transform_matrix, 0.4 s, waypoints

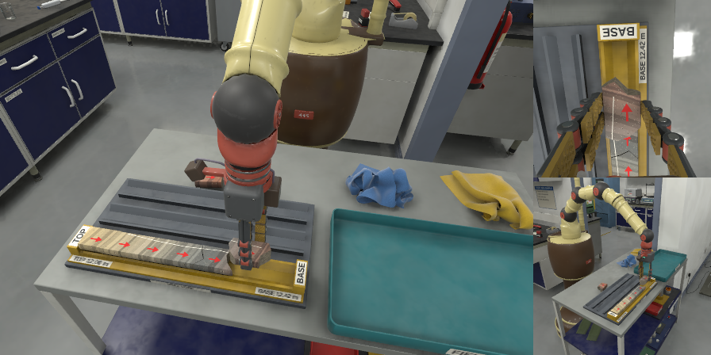R 766 -64 101, 0 1 -100, 100 -2 0, 47. Base. Camera 1110 5 583, -74 -9 -67, -15 99 3
matrix: 0.020 1.000 -0.003 0.766 1.000 -0.020 0.008 -0.064 0.007 -0.003 -1.000 0.101; gripper: 0.047
base: 0.000 0.000 0.000

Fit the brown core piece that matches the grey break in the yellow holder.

matrix: 0.029 1.000 -0.003 0.767 1.000 -0.029 0.008 -0.068 0.007 -0.004 -1.000 0.065; gripper: 0.037
